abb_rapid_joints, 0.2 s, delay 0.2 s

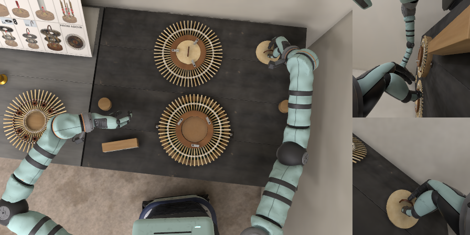R joints 85 53 -15 42 79 -83 32, 783 -412 19, 4 23 -97, 98 -18 0, 9, tips 13 24 105, 13 55 105, 5 36 63. L joints 83 77 -54 99 -44 51 63, 602 128 74, 44 -54 -72, 36 84 -40, 27, tips 13 -19 105, 18 -58 105, 4 -59 105. Torso joints 74. Base. Camera 430 -30 1137, 13 -1 -99, -11 -99 0
T_ROB_R: MoveAbsJ [84.7,53.0,-14.9,42.4,79.4,-82.6,31.9], vmax, fine, tool0;
T_ROB_R: g_MoveTo 8.6;
T_ROB_R: Set_thumb [12.9,24.3,104.5];
T_ROB_R: Set_index [12.7,54.6,105.1];
T_ROB_R: Set_middle [5.2,36.2,62.7];
T_ROB_L: MoveAbsJ [82.8,76.7,-54.4,99.5,-44.0,51.3,63.0], vmax, fine, tool0;
T_ROB_L: g_MoveTo 26.9;
T_ROB_L: Set_thumb [13.0,-19.3,104.6];
T_ROB_L: Set_index [17.8,-58.4,105.5];
T_ROB_L: Set_middle [3.6,-59.2,104.8];
Set_torso [74.3];
Set_base [0.0,0.0,0.0];

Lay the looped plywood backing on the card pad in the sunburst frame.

T_ROB_R: g_MoveTo 0.0;
T_ROB_R: Set_thumb [13.0,31.6,104.5];
T_ROB_R: Set_index [13.9,47.8,105.1];
T_ROB_L: g_MoveTo 27.1;
T_ROB_L: Set_thumb [13.1,-19.2,104.6];
T_ROB_L: Set_index [17.9,-58.5,105.5];
